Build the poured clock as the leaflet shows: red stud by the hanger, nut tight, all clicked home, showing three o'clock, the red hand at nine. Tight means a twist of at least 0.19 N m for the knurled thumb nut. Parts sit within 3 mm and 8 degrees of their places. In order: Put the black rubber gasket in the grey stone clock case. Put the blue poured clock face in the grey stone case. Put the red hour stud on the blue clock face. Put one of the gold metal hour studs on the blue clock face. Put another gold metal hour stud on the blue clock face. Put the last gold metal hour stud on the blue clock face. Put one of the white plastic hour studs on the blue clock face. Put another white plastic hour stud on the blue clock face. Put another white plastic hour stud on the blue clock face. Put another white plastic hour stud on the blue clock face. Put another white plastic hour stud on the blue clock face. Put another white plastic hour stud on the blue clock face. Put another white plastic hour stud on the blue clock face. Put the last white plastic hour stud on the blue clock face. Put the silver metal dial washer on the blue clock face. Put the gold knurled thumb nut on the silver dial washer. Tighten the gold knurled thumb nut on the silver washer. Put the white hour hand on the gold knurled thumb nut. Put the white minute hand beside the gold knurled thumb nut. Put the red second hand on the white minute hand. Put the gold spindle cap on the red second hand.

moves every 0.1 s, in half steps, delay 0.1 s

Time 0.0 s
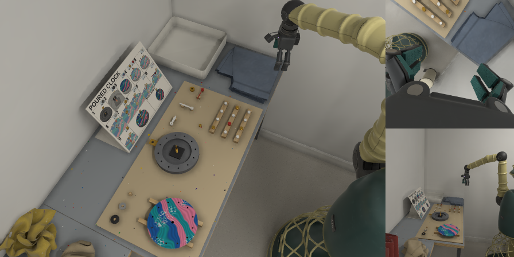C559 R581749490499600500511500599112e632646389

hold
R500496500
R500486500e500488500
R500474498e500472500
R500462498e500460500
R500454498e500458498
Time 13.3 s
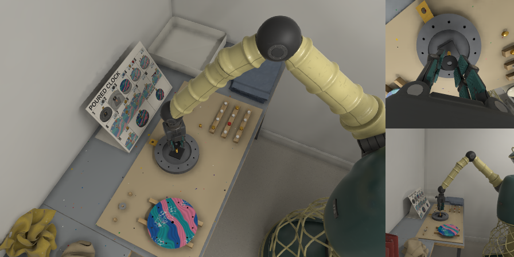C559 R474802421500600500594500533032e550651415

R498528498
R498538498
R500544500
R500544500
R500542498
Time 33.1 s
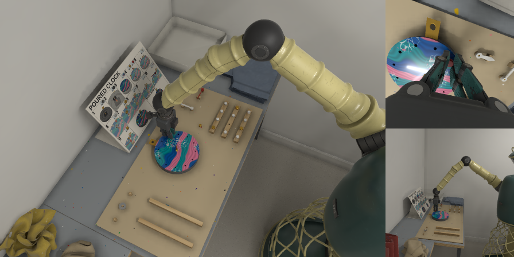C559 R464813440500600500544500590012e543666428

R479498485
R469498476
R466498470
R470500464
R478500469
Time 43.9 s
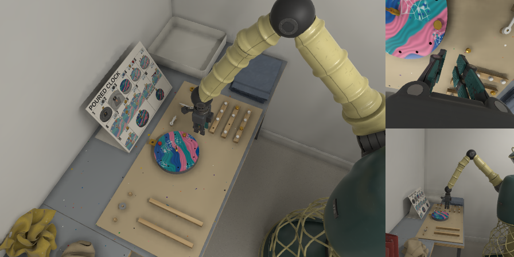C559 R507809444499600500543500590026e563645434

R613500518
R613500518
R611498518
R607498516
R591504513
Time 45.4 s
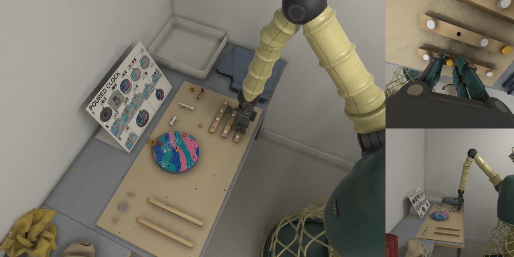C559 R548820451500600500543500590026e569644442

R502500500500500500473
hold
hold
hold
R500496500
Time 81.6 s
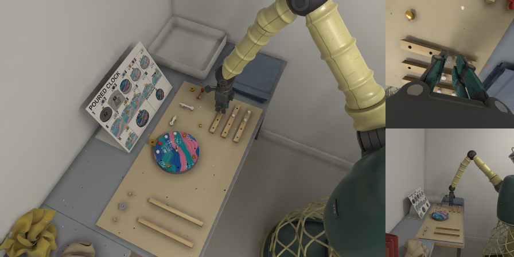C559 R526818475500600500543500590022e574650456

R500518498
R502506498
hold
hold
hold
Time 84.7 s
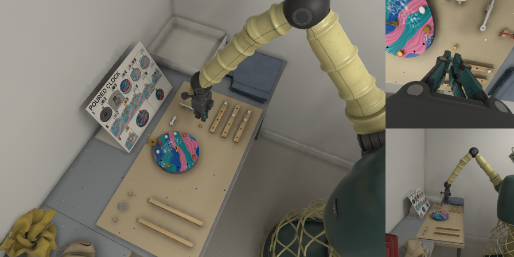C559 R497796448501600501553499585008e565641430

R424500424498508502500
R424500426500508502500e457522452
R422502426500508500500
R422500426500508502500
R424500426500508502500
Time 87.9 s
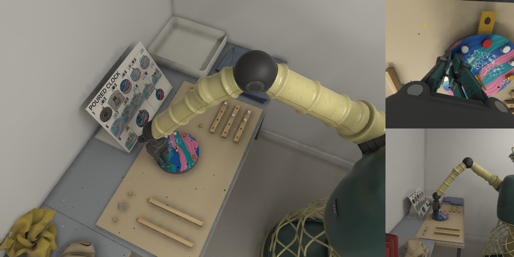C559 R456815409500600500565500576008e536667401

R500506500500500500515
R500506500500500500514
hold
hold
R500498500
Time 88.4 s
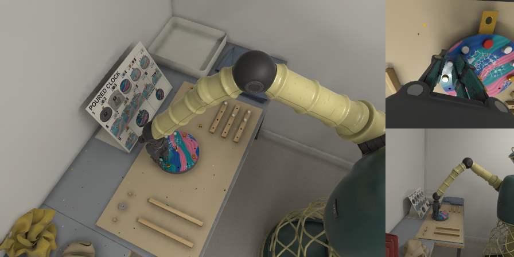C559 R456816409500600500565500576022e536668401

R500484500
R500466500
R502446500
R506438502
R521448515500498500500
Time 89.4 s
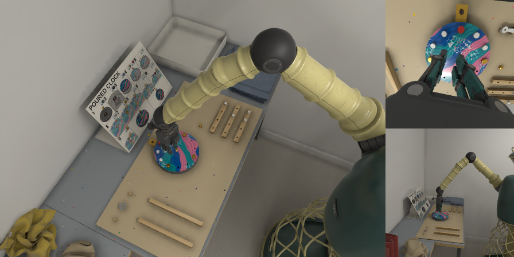C559 R472802420499600500561500579022e550651412

R591498563500492498500
R591500563500492498500
R591500565500492500500
R589498565500492500500
R589498565500492498500
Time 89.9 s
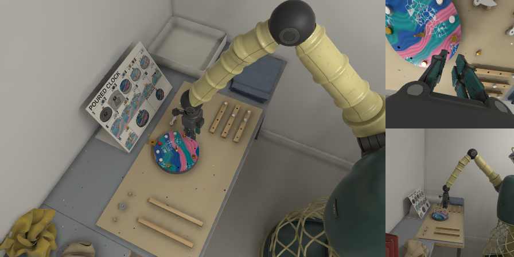C559 R496802438499600500555501583022e563642427

R591498563500492498500
R591498563502492498500
R591498565502492498500
R589498565500492498500
R587500563500492500500
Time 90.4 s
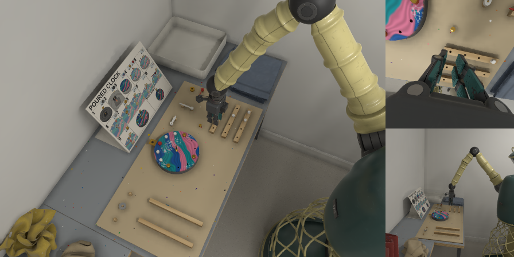C559 R521802455500600500549500587022e577637441

R579504556500494500500
R570512548500494498500
R548534535502496498500
R529558522502498498500
R514568509
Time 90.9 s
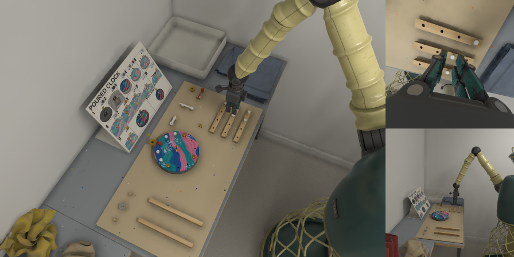C559 R538807468500600500544500590022e582640451

R504562502
R500544498
R500526498
R500510498
hold
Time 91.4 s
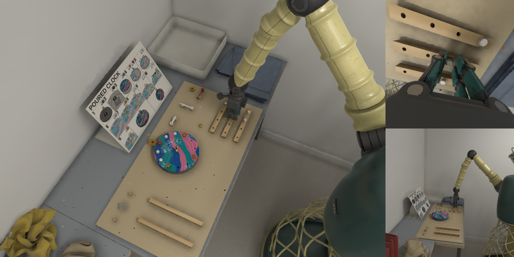C559 R540820469501600500544500590022e575648454

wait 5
R500498498
hold
hold
hold
R500500500500500500478
hold
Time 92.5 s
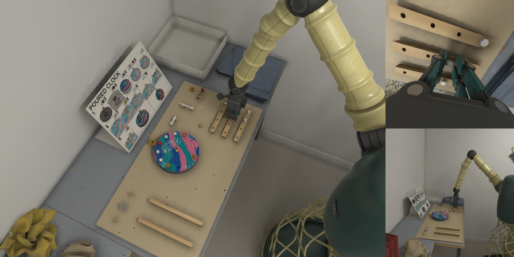C559 R540820469500600500544500590017e575648453

hold
hold
R500490500
R500476500
R500458498e534470498
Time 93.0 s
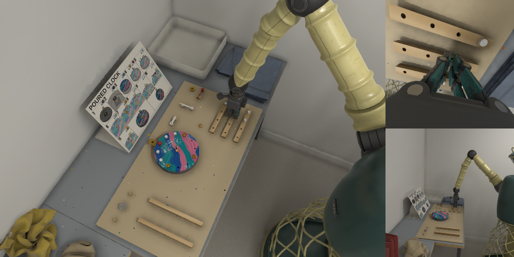C559 R539818469500600500544500590008e576646453

R498440496e546458494
R487438489e537460482
R469452476e511472473
R446474461
R427490448
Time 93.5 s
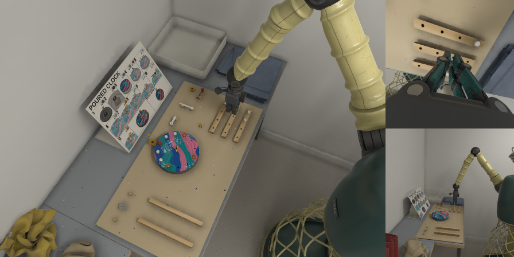C559 R531805463501600500544499590008e581638447

R417498442
R415500437
R415500437
R413500439
R413500439
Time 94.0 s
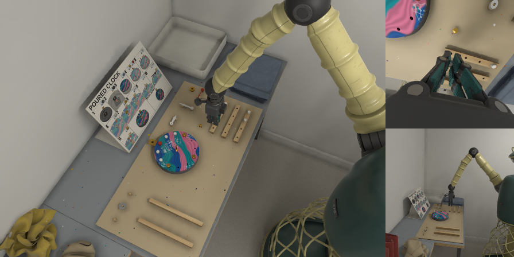C559 R510805448501600500544499590008e567642435

R415500439
R425500444
R436500455
R454506467
R473520481
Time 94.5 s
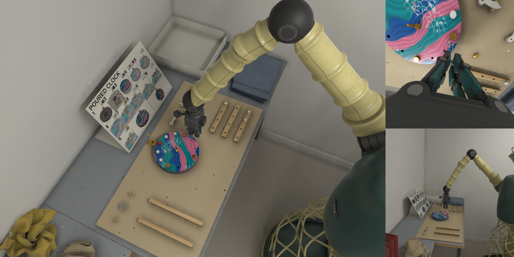C559 R491805435501600500544500590008e557647425

R488526491
R496524496
R500516500
hold
hold
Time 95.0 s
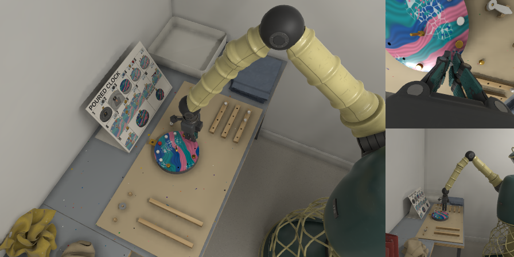C559 R490810434500600500544500590008e554651425

hold
R500506498
R500514496
R500520496
R500524498
R500520500
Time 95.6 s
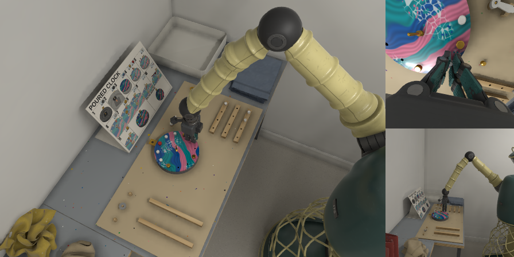C559 R490814433500600500544500590008e551653425

R500514500
hold
hold
R500506498500498500515
R500506498500498500514
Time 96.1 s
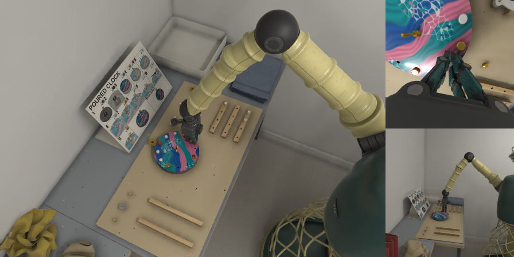C559 R490816434500600500543500590008e551654425

hold
hold
R500492500
R500476500
R504464504
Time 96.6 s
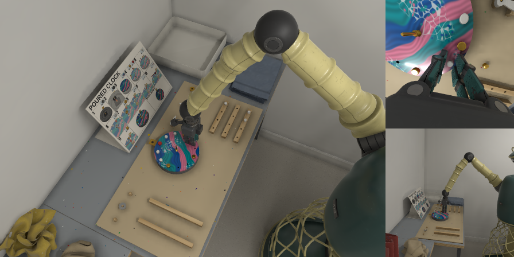C559 R490815433500600500543500590022e552653425

R509462511
R523472527e531478526
R541486552
R558496575
R568498586
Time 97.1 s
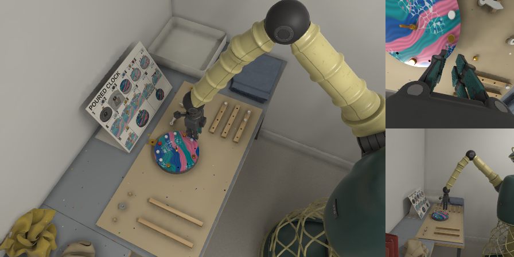C559 R498808444500600500543500590022e560648433

R569498588
R571500588
R569500590
R569500590
R569498588
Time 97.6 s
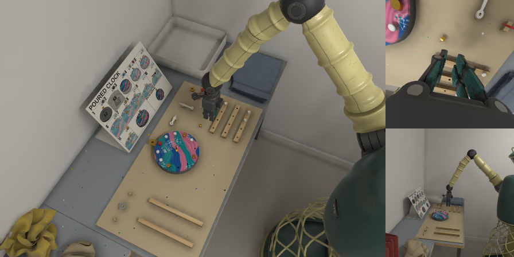C559 R515808466500600500543500590022e574646450

R568498584
R558502573
R543512556e532510544
R526528535e510520533
R513546517e483532519
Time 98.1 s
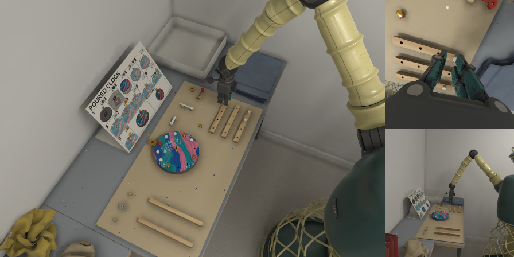C559 R530810485500600500543500590022e584648463

R504550504e471534511
R500536500e476524507
R502520498e486514503
R502506498e494506500
Re498502500
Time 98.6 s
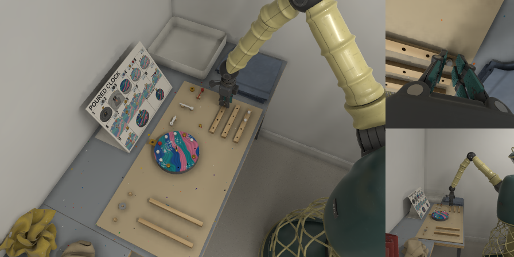C559 R532820487500600500543500590022e580654465

hold
hold
R500500498500500500478
hold
hold
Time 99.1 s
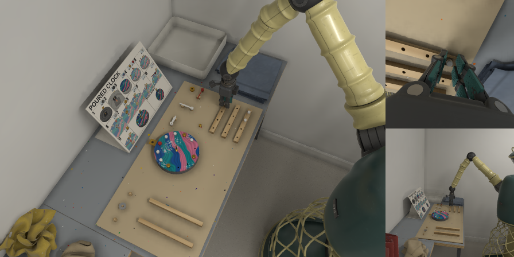C559 R532820487500600500543500590012e579653465

R500498500
R500490500
R500474500
R500454496
R498436494
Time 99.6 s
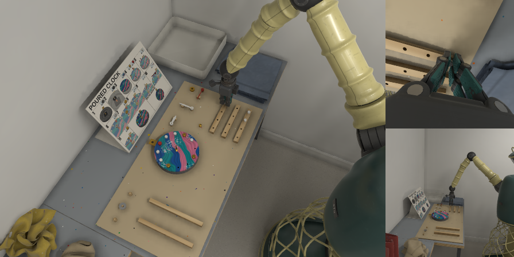C559 R531815487500600500543500590008e583650464

R489438479
R474456459
R457478436
R446492419
R441498409
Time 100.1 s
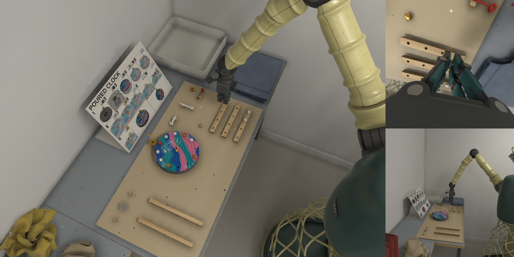C559 R523805474500600501543499590008e580643453

R441498405
R441500405
R441500407
R439500407
R439500407
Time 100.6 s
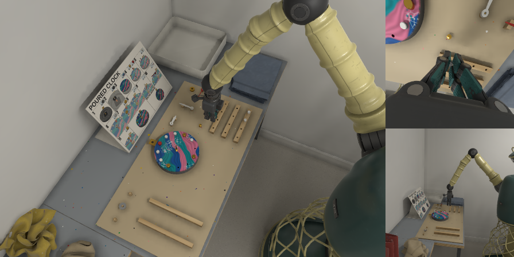C559 R507805449501600501543499590008e566643435

R441500409
R441498407
R441500407e465512444
R439500407e467514444
R439500409e467516440
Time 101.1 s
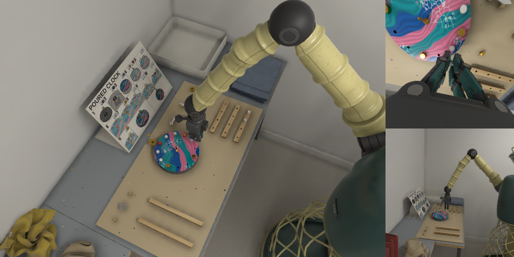C559 R492805426501600500543499590008e555646418

R439500409e469516438
R444500415e473516444
R454500425e476516453
R465506444e480516467
R480518467e481518481
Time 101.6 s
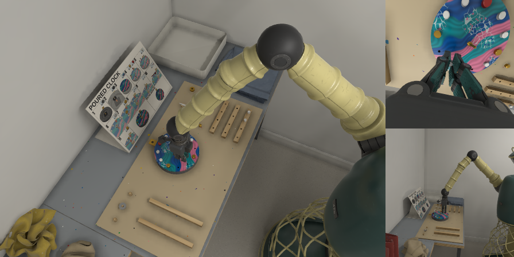C559 R477805403501600500543499590008e548651403

R489524483e484520493
R496524494e488516497
R500516500e492510500
R502506500e496504500
hold
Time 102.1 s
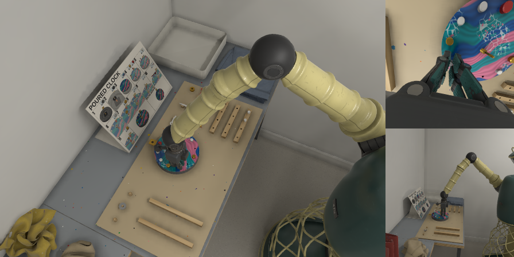C559 R475810401500600500543500590008e545654402

hold
hold
R498508500
R498516498
R500522498
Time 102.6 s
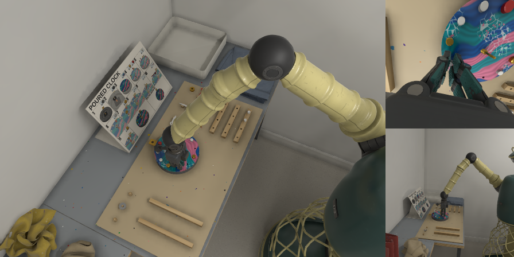C559 R475813400500600500543500590008e544655402

R500522500
R500518500
R500514500
hold
hold
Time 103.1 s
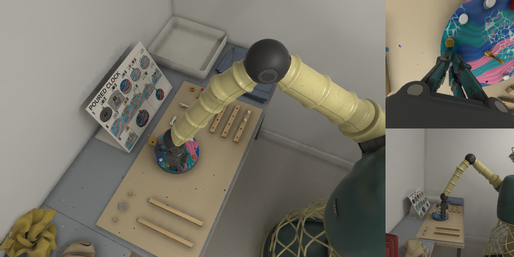C559 R475815400500600500543500590008e542658401

R498506500500500500514
hold
hold
hold
R500500500
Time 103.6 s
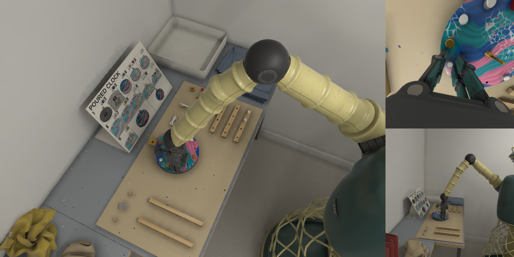C559 R475816401500600500543500590022e542658402

R500486500
R500472500
R506462504
R517464511
R538478530
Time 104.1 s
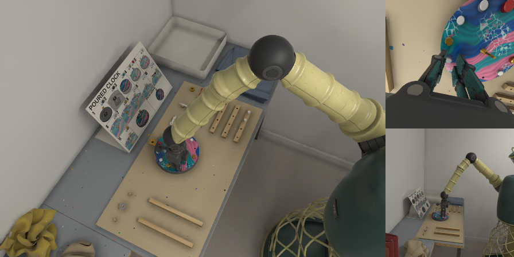C559 R477809402500600500543500590022e546653402

R560492547
R577498560
R585498567
R587498567
R586498569
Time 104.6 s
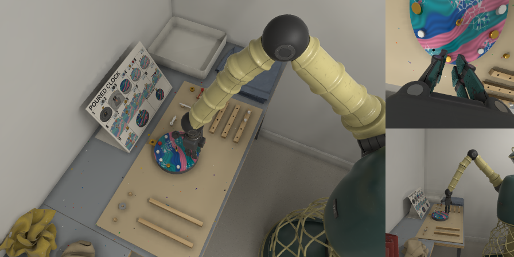C559 R496808417499600500543500590022e555645413

R586498569
R586500569
R586500569
R587500567e543484556
R587498567e545484554
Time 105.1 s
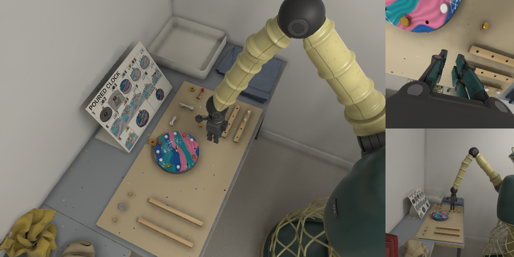C559 R520808436500600500543500590022e566639428

R586498569
R586498569
R585498567
R583500564
R575500560
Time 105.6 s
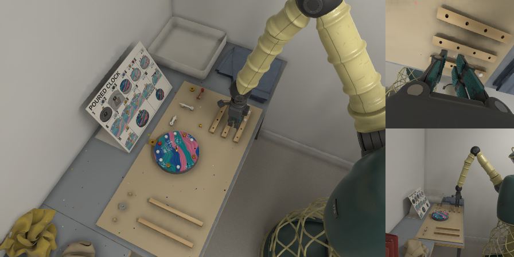C559 R545808456500600500543500590022e580636443

R560510547
R540522532
R521540517
R508550506
R502542502
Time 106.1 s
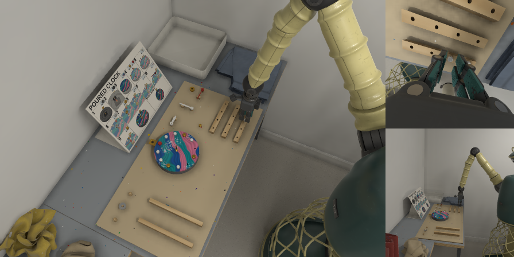C559 R553816462500600500543500590022e579641450

R502526498500502500500
R500512498
R500502498
hold
hold
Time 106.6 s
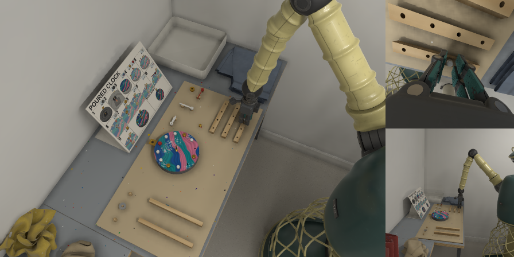C559 R553820462500600500544500590022e576644451

R500500500500500500478
hold
hold
hold
R500496498
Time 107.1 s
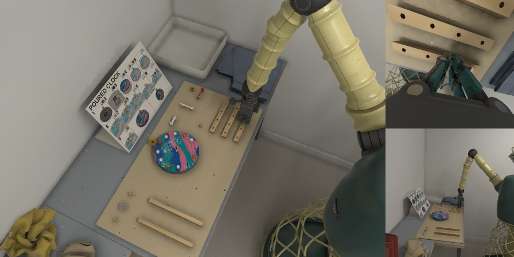C559 R553820462500600500544500590008e576644451

R500482498
R500464498
R498444496500498500500
R490434491
R469446478500496500500
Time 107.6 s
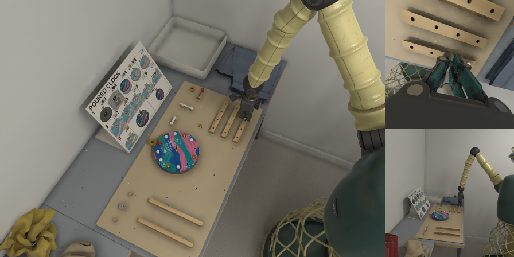C559 R551808461500600500543500590008e585636448

R444468465500494498500
R421488450500490498500
R409498441500488500500
R405500437500488502500e454516467
R405500437500488502500
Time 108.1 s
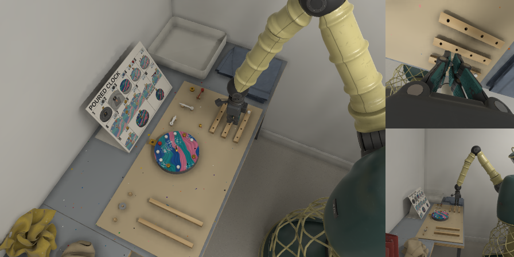C559 R529805447501600501534499594008e576636437

R403500439500486502500
R401500437498488502500
R403500437498488500500
R407500439500488500500
R417500446500488502500
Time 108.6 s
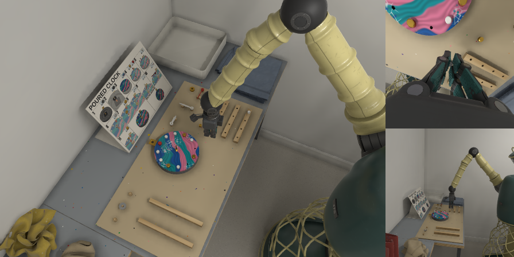C559 R506805432501600501524499597008e563642427

R430502454500492502500
R454514469498494502500
R473526483
R488530493
R496524498
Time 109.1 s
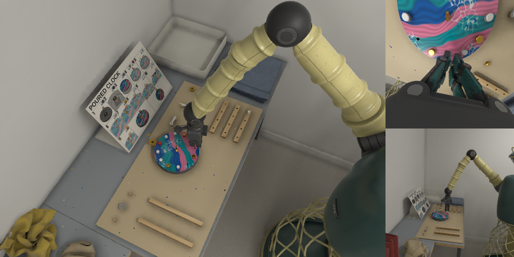C559 R494810424500600500519500598008e556648424

R500512498
hold
R502500500
hold
hold
hold
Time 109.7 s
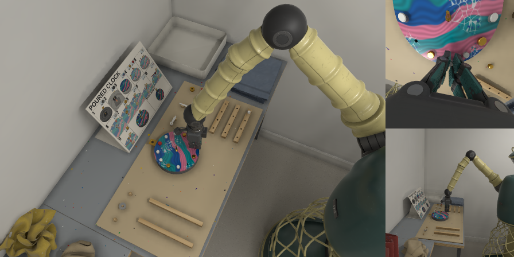C559 R494811424500600500519500598008e555649424

R498502496
R496506494
R498516496
R500522498
R500522498
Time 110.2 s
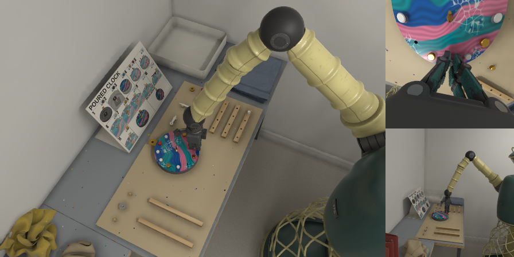C559 R494814424500600500519500598008e552651423

R500516498
hold
R500506500
hold
hold
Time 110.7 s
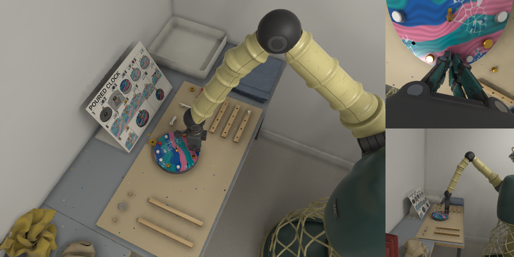C559 R494816424500600500519500598008e552652423

R500506500500500500514
hold
hold
hold
R500494498
